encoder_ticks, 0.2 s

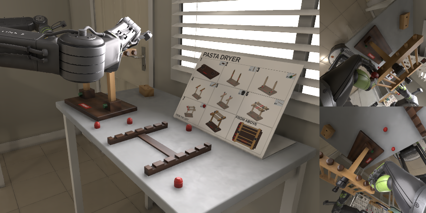R joints 79 36 -74 84 123 -65 123, 514 4 252, -12 99 0, 0 0 -100, 0, tips 15 46 123, 23 51 126, 5 49 124, -10 43 56, -22 42 51. L joints 75 76 -72 83 135 -77 92, 482 325 255, 10 -99 -3, -17 -5 98, 13, tips 15 -32 123, 24 -60 125, 7 -60 125, -10 -43 56, -22 -41 51. Torso joints 470. Base. Camera 125 -917 401, 55 77 -33, 81 -58 0
2945,2455,1202,3006,3442,1308,3447,0,15,46,123,23,51,126,5,49,124,-10,43,56,-22,42,51,2901,2912,1232,2992,3588,1176,3095,13,15,-32,123,24,-60,125,7,-60,125,-10,-43,56,-22,-41,51,470,0,0,2048

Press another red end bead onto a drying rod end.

2943,2464,1205,3005,3446,1300,3439,0,17,61,116,21,41,121,5,41,120,-10,43,56,-21,42,51,2901,2912,1232,2991,3589,1175,3093,0,16,-48,118,21,-52,123,6,-52,121,-10,-43,56,-22,-41,51,470,0,0,2048
